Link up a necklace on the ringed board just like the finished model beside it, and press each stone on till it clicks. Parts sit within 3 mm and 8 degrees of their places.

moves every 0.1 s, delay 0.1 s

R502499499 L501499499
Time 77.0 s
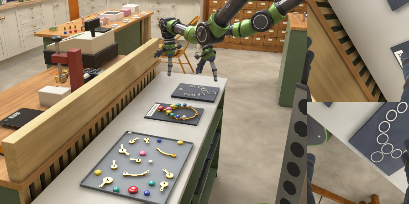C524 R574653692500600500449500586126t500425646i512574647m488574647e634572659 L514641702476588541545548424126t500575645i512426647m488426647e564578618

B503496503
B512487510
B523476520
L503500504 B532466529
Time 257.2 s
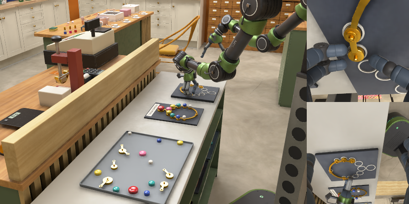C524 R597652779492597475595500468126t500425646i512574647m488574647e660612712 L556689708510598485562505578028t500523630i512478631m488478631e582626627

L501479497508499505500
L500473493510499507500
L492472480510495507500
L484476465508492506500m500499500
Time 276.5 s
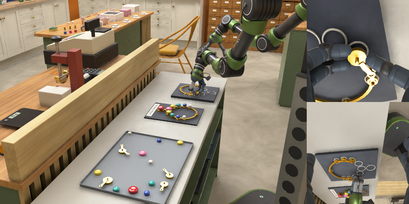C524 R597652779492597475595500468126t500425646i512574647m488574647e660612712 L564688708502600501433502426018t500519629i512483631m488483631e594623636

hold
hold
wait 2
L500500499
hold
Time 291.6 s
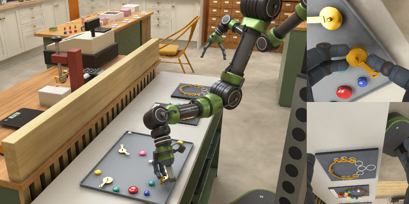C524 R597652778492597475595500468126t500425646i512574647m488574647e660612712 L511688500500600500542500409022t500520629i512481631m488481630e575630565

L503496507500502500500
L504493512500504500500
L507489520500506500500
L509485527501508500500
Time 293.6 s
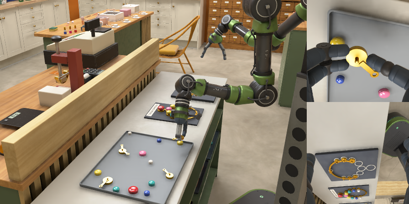C524 R597652778492597475595500468126t500425646i512574647m488574647e660612712 L531681570500600500471500404022t500520629i512481630m488481630e623636587

L516500551502516500500
L516500552502516500500
L515500552501516500500
L516500552501516500500
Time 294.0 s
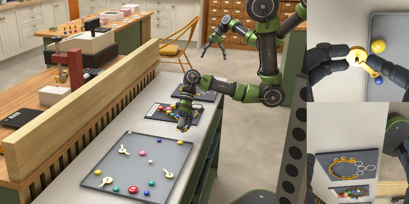C524 R597652779492597475595500468126t500425646i512574647m488574647e660612712 L537681588500600501453501412022t500520629i512481630m488481630e628635580

L516499551501515500500
L516499551502515500500
L515499551502515499500
L515500551502516499500
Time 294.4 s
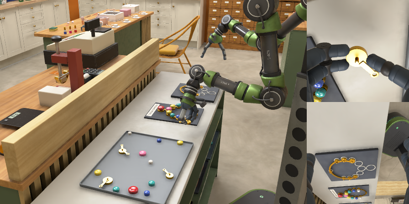C524 R597652779492597475595500468126t500425646i512574647m488574647e660612712 L542681606500600501437501422022t500520629i512481630m488481630e626635574

L515501552501516499500
L515501552501516500500
L516501552501516500500
L516500553501515499500
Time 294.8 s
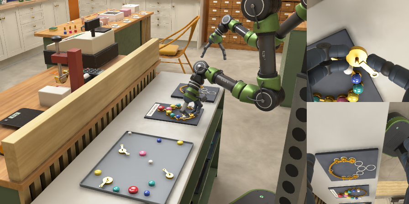C524 R597652779492597475595500468126t500425646i512574647m488574647e660612712 L547681624501600501424501436022t500520629i512481630m488481630e619636572

L516499553501515499500
L515498554501515499500
L515498552501516499500
L516499551501516499500
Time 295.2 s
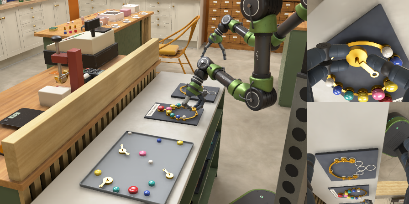C524 R597652779492597475595500468126t500425646i512574647m488574647e660612712 L552681642501600501413502451022t500520629i512481630m488481630e611637578

L516499550501516499500
L516499551501516500500
L515499551501516500500
L514499551501516499500
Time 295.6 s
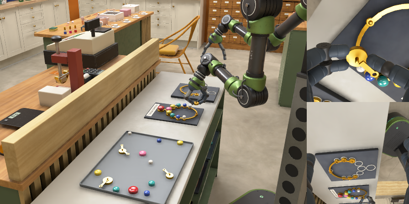C524 R597652779492597475595500468126t500425646i512574647m488574647e660612712 L558681662502600501404502471022t500520629i512481630m488481630e606638587

L514499551501515499500
L515499550501515499500
L516500550501516500500
L517500550501516500500
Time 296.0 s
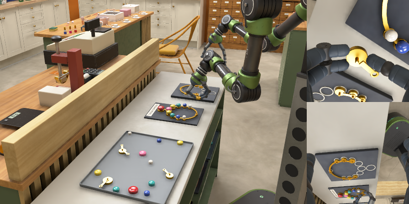C524 R597652779492597475595500468126t500425646i512574647m488574647e660612712 L563681678503600501401503487022t500520629i512481630m488481630e602637599

L516500551501516500500
L516499551501515499500
L515499552501516499500
L515498552501516499500
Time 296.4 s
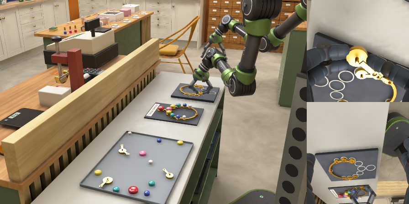C524 R597652779492597475595500468126t500425646i512574647m488574647e660612712 L568682696503600500400503506022t500520629i512481630m488481630e601634612

L514498552501516500500
L515497551501515500500
L516498550501515500500
L516500547501514500500
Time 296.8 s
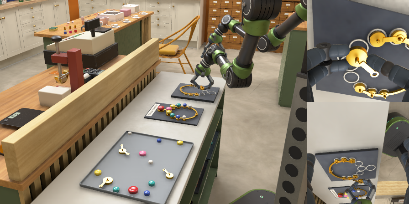C524 R597652779492597475595500468126t500425646i512574647m488574647e660612712 L573681715503600499403504524022t500520629i512481630m488481630e601629627

L513505541501512500500
L510511532501509500500
L506515520501506499500
L503516510
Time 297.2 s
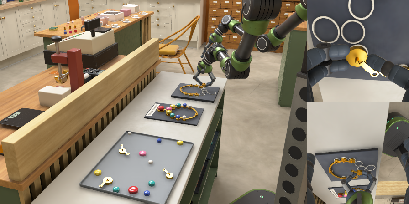C524 R597652779492597475595500468126t500425646i512574647m488574647e660612712 L578685730503600499408504538022t500520629i512481630m488481630e601623637

L501512503
L500507500
hold
hold
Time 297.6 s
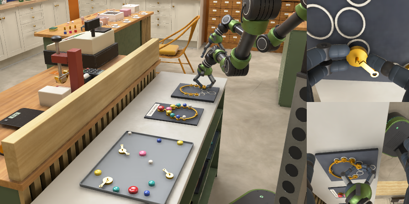C524 R597652779492597475595500468126t500425646i512574647m488574647e660612712 L578688731504600499408504539022t500520629i512481630m488481630e601623638

L499499499
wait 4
L500499498
L499499497
hold
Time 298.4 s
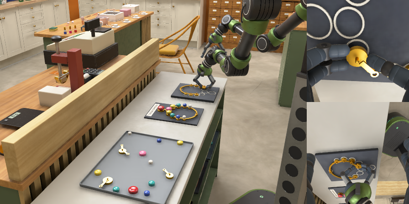C524 R597652779492597475595500468126t500425646i512574647m488574647e660612712 L578688731504600500408504539022t500520629i512481630m488481630e601623638

hold
hold
hold
L500499499499500501500
L500499499499500502500
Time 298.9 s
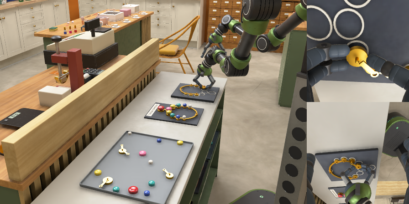C524 R597652779492597475595500468126t500425646i512574647m488574647e660612712 L578688731504600499408504539022t500520629i512481630m488481630e601623638

L501500499
L500500498500501502500
L500500498
L500500498
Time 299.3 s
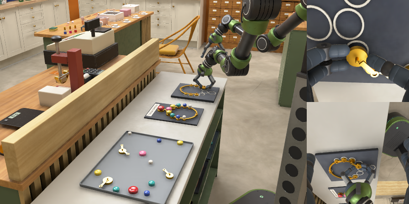C524 R597652779492597475595500468126t500425646i512574647m488574647e660612712 L578688731502600499408502540022t500520629i512481630m488481630e601623638

L500500499500500500500
hold
hold
hold
